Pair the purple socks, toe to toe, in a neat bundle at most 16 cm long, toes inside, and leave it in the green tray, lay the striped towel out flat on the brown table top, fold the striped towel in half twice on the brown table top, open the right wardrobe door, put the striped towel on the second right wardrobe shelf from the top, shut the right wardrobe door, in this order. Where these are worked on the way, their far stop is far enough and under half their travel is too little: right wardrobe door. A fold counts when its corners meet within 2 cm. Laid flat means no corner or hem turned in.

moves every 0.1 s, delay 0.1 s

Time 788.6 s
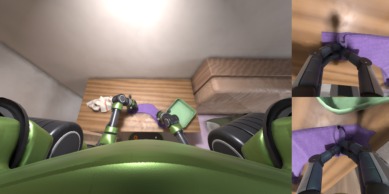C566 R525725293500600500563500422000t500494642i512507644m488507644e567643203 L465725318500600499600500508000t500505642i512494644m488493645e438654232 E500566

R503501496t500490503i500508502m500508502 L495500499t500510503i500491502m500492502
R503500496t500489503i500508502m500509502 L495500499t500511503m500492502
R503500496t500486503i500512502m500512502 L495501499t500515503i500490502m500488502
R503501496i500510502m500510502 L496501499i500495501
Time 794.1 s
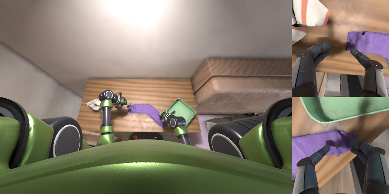C566 R533719290500600500564500424052t500465645i512534646m488534646e560640194 L447710318500600500600500503051t500535646i512467646m488467646e442654232 E500566

R500509500 L485495500
R500506500 L490497500
hold
hold
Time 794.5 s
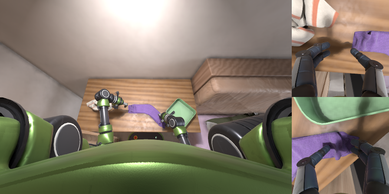C566 R533722290501600500564500423052t500465645i512534646m488534646e560641196 L442708318500600501600500500051t500535646i512466646m488467646e442654233 E500566

hold
R500500499
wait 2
R500501499
R500502500
R500503500
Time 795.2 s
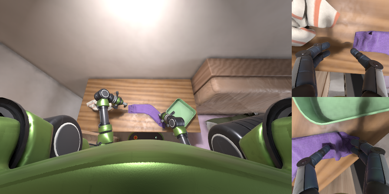C566 R533723290501600500564500423052t500465645i512534646m488534646e560641196 L441708318499600500600501500051t500535646i512466646m488467646e442654233 E500566

R500503500
R500504500
R500504499
R500504499
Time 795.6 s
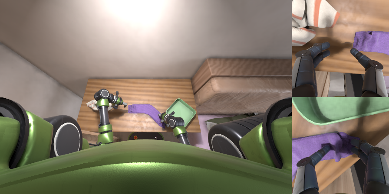C566 R533724290501600500564500423052t500465645i512534646m488534646e560641196 L441708318499600500600501500051t500535646i512466646m488467646e442654233 E500566

R500503499
R500503500
R500503500
R500503500
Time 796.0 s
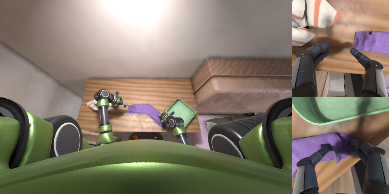C566 R533725290500600500564500423052t500465645i512534646m488534646e560641196 L441708318499600500600501500051t500535646i512466646m488467646e442654233 E500566

Rt500500501
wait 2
Rt500503500i500497500m500498500
R500503500t500509498i500493499m500493499
R499503500t500517496i500487498m500487498
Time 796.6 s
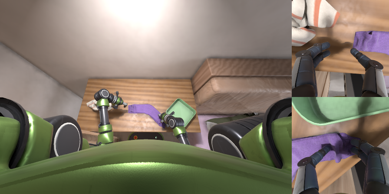C566 R533725290500600501564501423049t500467645i512533646m488533646e560641196 L441708318499600500600501500051t500535646i512466646m488467646e442654233 E500566

R499502501t500524493i500481496m500481496
R499502501t500521493i500482496m500483496
R499501502t500512497i500488498m500488498
R498501502t500503500i500496499m500496499
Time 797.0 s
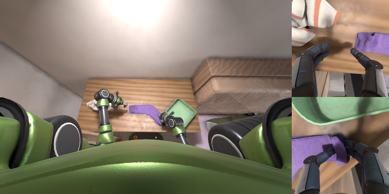C566 R532726290500600500564500423008t500490639i512514643m488515643e561641197 L441708318499600500600501500051t500535646i512466646m488467646e442654233 E500566

R498501502t500493504i500504502m500504502
R498501502t500487506i500509504m500508504
R498502502t500486506i500510504m500509504
R498503501t500489505i500507503m500506503
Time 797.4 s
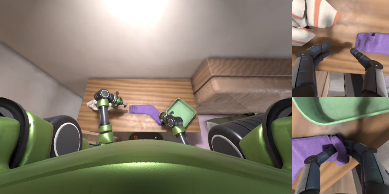C566 R532726291501600500564500423015t500485642i512517645m488517645e561642198 L441708318499600500600501500051t500535646i512466646m488467646e442654233 E500566

R498504501t500491504i500505502m500505502
R499504501t500498501i500500501m500500501
R499504501t500506499i500494499m500494499
R499503501t500514495i500487496m500487496
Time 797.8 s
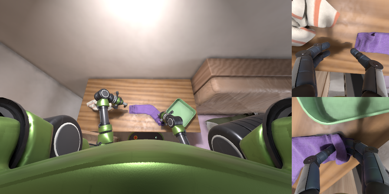C566 R531725292500600501564500423021t500482644i512520646m488520646e561642199 L441708318499600500600501500051t500535646i512466646m488467646e442654234 E500566

R498502501t500520491i500482493m500482493
R498502501t500518492i500484494m500484494
R498501502
R498501502i500489496m500489496
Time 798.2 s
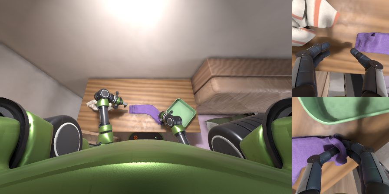C566 R530726292501600500564500423000t500494639i512510643m488509643e562643199 L441708318499600500600501500051t500535646i512466646m488467646e442654233 E500566

R498502502t500511495i500488496
R498502502m500489496
R498502502m500489496
Ri500488495m500488496
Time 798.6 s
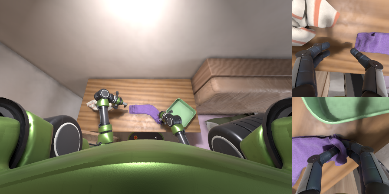C566 R530726293501600500564500424000t500494640i512509644m488509643e562643201 L441708318499600500600501500051t500535646i512466646m488467646e442654233 E500566

R499502501t500512495
Ri500487495
Rm500488495
R500503500t500513494
Ri500486494
hold
Rm500487494
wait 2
R500499500
R500497500500499500500
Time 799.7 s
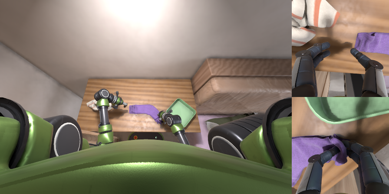C566 R529726294501600500564500423000t500495641i512509644m488509644e562643201 L441708318499600500600501500051t500535646i512466646m488467646e442654233 E500566

R498493501
R497488502
R496484502500498501500
R497481503t500513493
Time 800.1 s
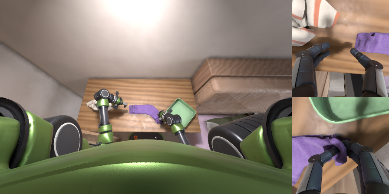C566 R529724294501600500565500424000t500495641i512509645m488508644e563643201 L441708318499600500600501500051t500535646i512466646m488467646e442654233 E500566

R496482504500498501500
R495483505500498500500
R494485506500497500500
R493486506500496500500
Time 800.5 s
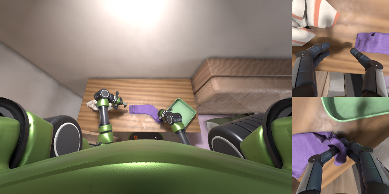C566 R528719295500600500566500425000t500495641i512509645m488508644e563643201 L441708318499600500600501500051t500535646i512466646m488467646e442654233 E500566

R492487506500495500500
R490487506500494500500
R489487507500494500500
R489488508500494500500
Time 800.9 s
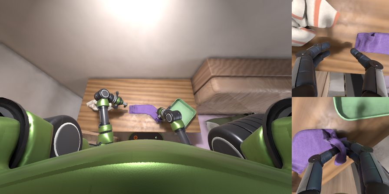C566 R525714297500600500570500429000t500495641i512509645m488508644e563644203 L441708318499600500600501500051t500535646i512466646m488467646e442654233 E500566

R488489509500494500500
R487489510500494500500i500486494
R486489511500494500500
R485490511500495500500
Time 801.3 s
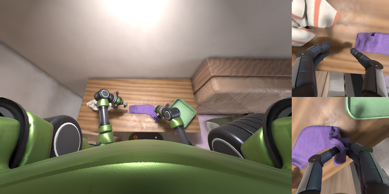C566 R522711300500600500575500433000t500495641i512509645m488508644e563646207 L441708318499600500600501500051t500535646i512466646m488467646e442654233 E500566

R485492511500495501500
R485493510500495501500m500488495
R487495508
R490496506500497500500
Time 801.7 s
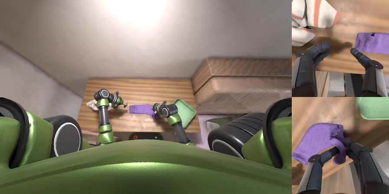C566 R517708304500600500578500438000t500495641i512509645m488507644e563648212 L441708318499600500600501500051t500535646i512466646m488467646e442654233 E500566

R494498504
Rm500488494
R499499500
hold
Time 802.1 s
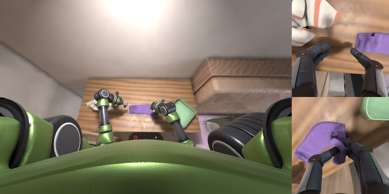C566 R515707305500600500580500440000t500495641i512509645m488507644e563649215 L441708318499600500600501500051t500535646i512466646m488467646e442654233 E500566

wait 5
R499500500500499499500
R497500502499498498500
R494501505498497497500
R491501508498496496500
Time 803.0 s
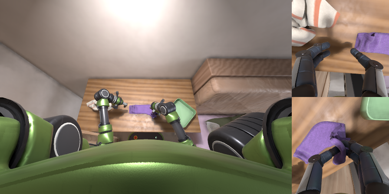C566 R514707306501600500580500440000t500495641i512509645m488507644e563650216 L441708318499600500600501500051t500535646i512466646m488467646e442654233 E500566

R488503510498495496500
R486504510497494495500
R485505510497493495500
R484506510497493494500
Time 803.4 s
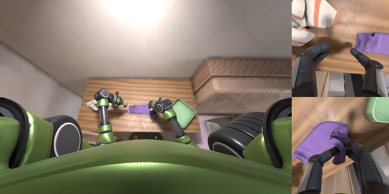C566 R511708308505600498583495445000t500495641i512509645m488507644e561652222 L441708318499600500600501500051t500535646i512466646m488467646e442654233 E500566

R484507509497493494500
R484507509497493494500
R485508509497493494500
R485508509497493494500
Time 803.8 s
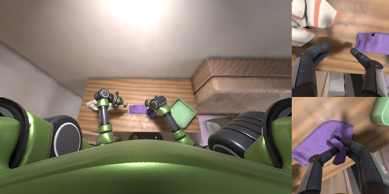C566 R506710311512599495586487451000t500495641i512509645m488507644e558654231 L441708318499600500600501500051t500535646i512466646m488467646e442654233 E500566

R485509508497494494500
R486511508497494494500
R486513507497494494500
R487514506497494494500
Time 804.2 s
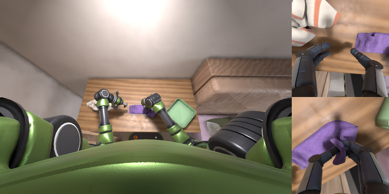C566 R502714314519598493588480458000t500495641i512509645m488507644e554655239 L441708318499600500600501500051t500535646i512466646m488467646e442654233 E500566

R488515506497494495500
R489514506497494495500
R491512505498495496500
R493510503498496497500
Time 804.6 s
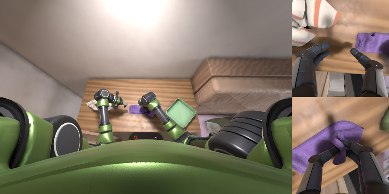C566 R498718316526596491589473465000t500495641i512509645m488507644e550655245 L441708318499600500600501500051t500535646i512466646m488467646e442654233 E500566

R496506502499498498500
hold
hold
hold
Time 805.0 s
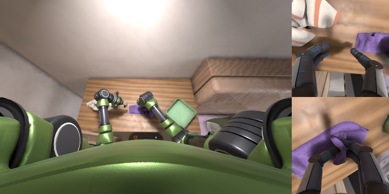C566 R497721317529595490590469468000t500495641i512509645m488507644e547655248 L441708318499600500600501500051t500535646i512466646m488467646e443654233 E500566

hold
R500500499m500488495
Rt500507497i500491496m500493497
Rt500496502i500499500m500502501
Rt500490504i500506501m500507502
Rt500488505i500507502m500508503
Rt500490504m500507502
Rt500492501i500507501m500507501
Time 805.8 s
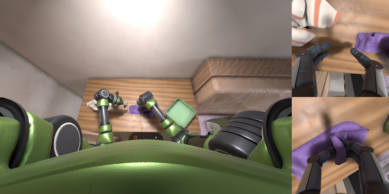C566 R496721317529595490590469468008t500487644i512512646m488512646e547655248 L441708318499600500600501500051t500535646i512466646m488467646e443654233 E500566

Rt500493500i500507500m500508500
Ri500506500
hold
hold
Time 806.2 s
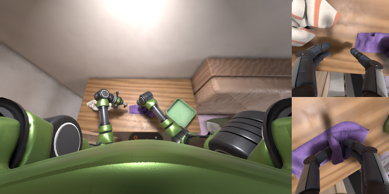C566 R496721317529595490590469468025t500478646i512520647m488520647e547655248 L441708318499600500600501500051t500535646i512466646m488467646e443654233 E500566

hold
Rt500496500i500505500m500504500
Rt500494500i500506500m500506500
hold
Ri500503500
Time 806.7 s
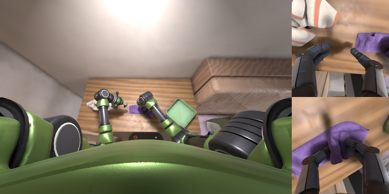C566 R496721317529595490590469468033t500474646i512525647m488525647e547655248 L441708318499600500600501500051t500535646i512466646m488467646e443654233 E500566

hold
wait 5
R500493499t500499500i500501500m500501500
R500487499t500498500i500502500m500502500
R500479499
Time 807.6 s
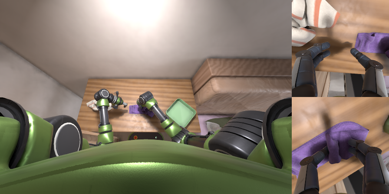C566 R496721317529595490590469468039t500471646i512528647m488528647e547655248 L441708318499600500600501500051t500535646i512466646m488467646e443654233 E500566

R500474499t500498500i500502500m500502500
R502472499501499503500
R504473498502498506500t500498500i500502500m500502500
R507477497503497510500
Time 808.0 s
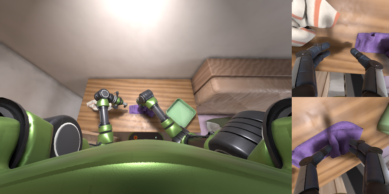C566 R496714317528595490590470468044t500469646i512530647m488530647e548655248 L441708318499600500600501500051t500535646i512466646m488467646e443654233 E500566

R510480497504497511500t500498500i500502500m500502500
R513482497504497513500
R516484496504497513500i500502500
R517485496504497513500t500499500m500501500
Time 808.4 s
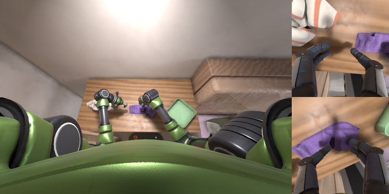C566 R498707317518598494594481470047t500467646i512531647m488532647e552655242 L441708318499600500600501500051t500535646i512466646m488467646e442654233 E500566

R519487496504496512500t500498500i500502500m500502500
R521489496504497510500
R523490496503498508500t500497500i500503500m500504500
R528491496m500503500
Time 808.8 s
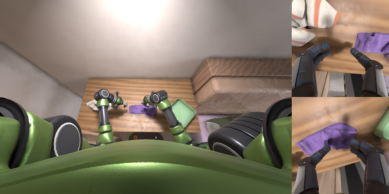C566 R504703316504600499596496473050t500466646i512533647m488533647e555654234 L441708318499600500600501500051t500535646i512466646m488467646e442654233 E500566

R533492497t500497500i500504500m500504500
R536493498
R536494499t500497500
R532494500
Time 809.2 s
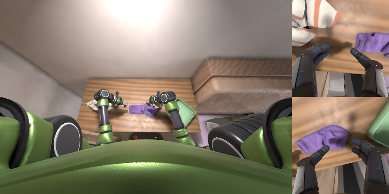C566 R513700316500600501597500474056t500463646i512536647m488537647e555653228 L441708318499600500600501500051t500535646i512466646m488467646e442654233 E500566

R526495499i500501500m500501500
R517496499
hold
hold
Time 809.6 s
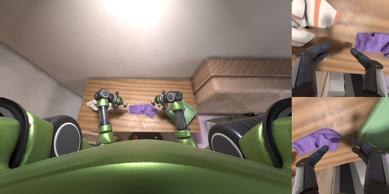C566 R522699316500600501596500474059t500461646i512537647m488538647e553653226 L441708318499600500600501500051t500535646i512466646m488467646e442654233 E500566

hold
hold
R494499500t500501500i500499500m500499500
R487500501500501500500t500503500i500497500m500497500
R477501501500502500500t500506499i500496499m500496499
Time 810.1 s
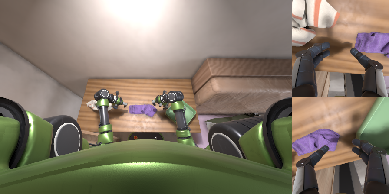C566 R522699316500600500596500474059t500461646i512538647m488538647e553653226 L441708318499600500600501500051t500535646i512466646m488467646e442654233 E500566

R469503502500503500500t500503500i500497500m500497500
R463505502500504500500t500504500i500497500m500497500
R460507503500504501500t500511498i500491499m500491499
R460509503500505501500t500505500i500495500m500495500
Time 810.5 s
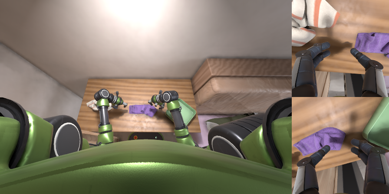C566 R514699316501600500596499471052t500465645i512534646m488534646e555653229 L441708318499600500600501500051t500535646i512466646m488467646e442654233 E500566

R460511503500505501500t500504500
R462512502500505501500t500510498i500492499m500492499
R464514502501505500500t500501500i500499500m500499500
R467518502501505500500t500506499i500495499m500495499
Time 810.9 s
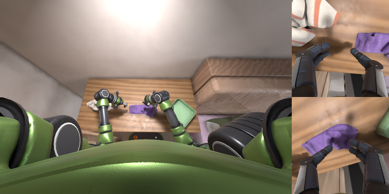C566 R502703318500600500594500466038t500473645i512528646m488528646e555654234 L441708318499600500600501500051t500535646i512466646m488467646e442654233 E500566

R470521502501506500500t500498502i500499501m500499501
R474525502500506501500t500502500i500498500m500498500
R478527502500505501500t500507498i500494499m500494499
R482524502500504501500t500501500i500499500m500499500
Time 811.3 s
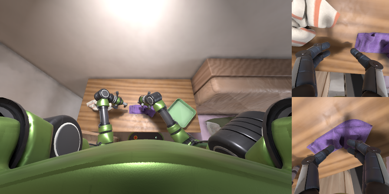C566 R492709319501600500592499461031t500476645i512524646m488524646e554655239 L441708318499600500600501500051t500535646i512466646m488467646e442654233 E500566

R486520501t500504499i500497499m500497499
R491512500501502500500t500496502i500502501m500501501
Ri500501501m500501501
hold
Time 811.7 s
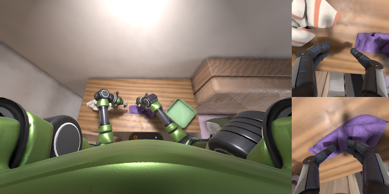C566 R487716319500600500590500457024t500480644i512521645m488521645e552655241 L441708318499600500600501500051t500535646i512466646m488467646e443654233 E500566

hold
Rt500499500
hold
R500500500
R500502500
R500505500
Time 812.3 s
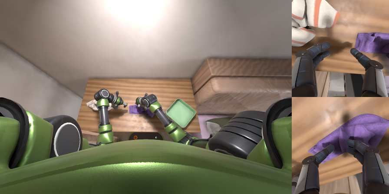C566 R486717320500600501590500457029t500476646i512523647m488523647e552655241 L441708318499600500600501500051t500535646i512466646m488467646e442654233 E500566

R501508500
R501511500500500501500
R501512500
R501513501
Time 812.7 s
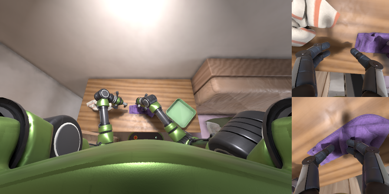C566 R486719320500600500590500457030t500476646i512523647m488523647e552655242 L441708318499600500600501500051t500535646i512466646m488467646e442654233 E500566

R501511501500501500500
R501509501
R501506500
hold
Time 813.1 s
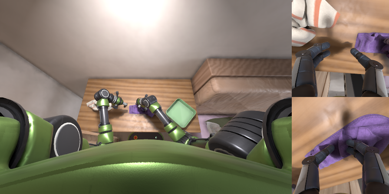C566 R487723320500600500590500456029t500476646i512523647m488523647e552655242 L441708318499600500600501500051t500535646i512466646m488467646e442654233 E500566

R501501499
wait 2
R501500498
R502501498t500506498i500496499m500496499
R503501498t500514495i500489497m500489497
R503500498t500522491i500483494m500483494
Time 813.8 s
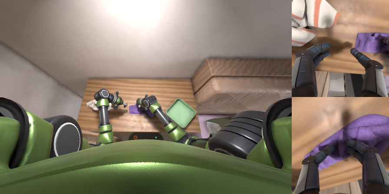C566 R487723320500600500590500456028t500477645i512522646m488522646e552655242 L441708318499600500600501500051t500535646i512466646m488467646e443654233 E500566

R503500498t500520491i500483494m500483494
R503499498t500514494i500487496m500487496
R502499497t500507498
R502499497t500507498i500492498m500492498
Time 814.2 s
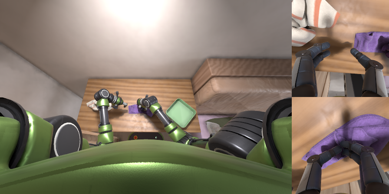C566 R488724320500600500590500456000t500495638i512508642m488508642e552655242 L441708318499600500600501500051t500535646i512466646m488467646e442654233 E500566

Rt500508497m500492497
R502500498t500509497i500491497m500491497
R502500498t500510495i500490496m500490496
R503500498t500511495m500489496
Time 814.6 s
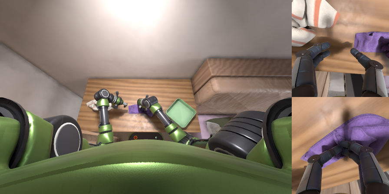C566 R488724319500600500590500456000t500495640i512507643m488508643e553655241 L441708318499600500600501500051t500535646i512466646m488467646e442654233 E500566

Rt500512494i500489495m500488495
R502500498
hold
hold
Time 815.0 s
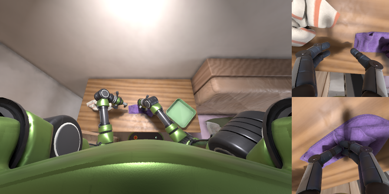C566 R489724319500600500590500456000t500496640i512507643m488507644e553655241 L441708318499600500600501500051t500535646i512466646m488467646e442654233 E500566

R501500499i500489495
R502500498
hold
hold
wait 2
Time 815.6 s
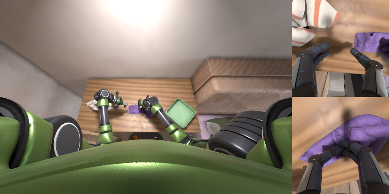C566 R489724319500600500590500456000t500495640i512507644m488507644e553655240 L441708318499600500600501500051t500535646i512466646m488467646e442654233 E500566

R500499499
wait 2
R501498499
R502497499
R503495499
R503493498
R503491498
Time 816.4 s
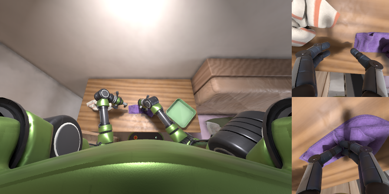C566 R490723319500600500590500456000t500495640i512507644m488507644e553655240 L441708318499600500600501500051t500535646i512466646m488467646e442654233 E500566

R504490498
R504489498
R504490497
R503491498
